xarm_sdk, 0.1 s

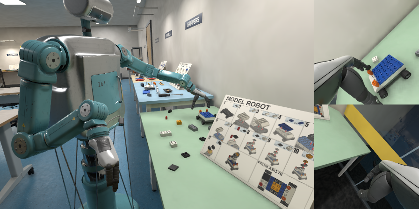R 345 -328 102, 0 0 -100, 71 -70 0, 15, tips 15 26 124, 15 68 125, 7 44 74. L 503 530 95, 2 2 -100, -88 -47 -3, 96, tips 15 12 123, 24 -106 124, 6 -106 125. Base. Camera 629 -700 458, -33 91 -27, 94 33 -4
right.set_servo_cartesian([344.8, -328.2, 101.7, 179.8, 0.0, 45.6])
right.set_gripper_position(129)
right.move_thumb(14.9, 26.1, 124.2)
right.move_index(15.1, 67.7, 125.1)
right.move_middle(6.7, 43.6, 74.3)
left.set_servo_cartesian([503.5, 529.6, 94.9, -178.3, 0.2, -62.0])
left.set_gripper_position(850)
left.move_thumb(14.9, 12.1, 122.9)
left.move_index(23.8, -105.9, 124.2)
left.move_middle(6.2, -106.0, 125.2)
base.move(0.0, 0.0, 0.0)

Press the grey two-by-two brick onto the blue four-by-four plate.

right.set_gripper_position(125)
right.move_thumb(14.8, 25.6, 124.2)
right.move_index(14.8, 67.6, 125.3)
right.move_middle(6.6, 43.7, 74.5)
left.set_servo_cartesian([507.2, 522.5, 103.9, -178.3, 0.2, -62.0])
left.set_gripper_position(810)
left.move_thumb(14.9, 3.1, 123.9)
left.move_index(23.8, -97.9, 125.2)
left.move_middle(6.2, -101.5, 125.2)
base.move(0.1, 0.2, 0.0)
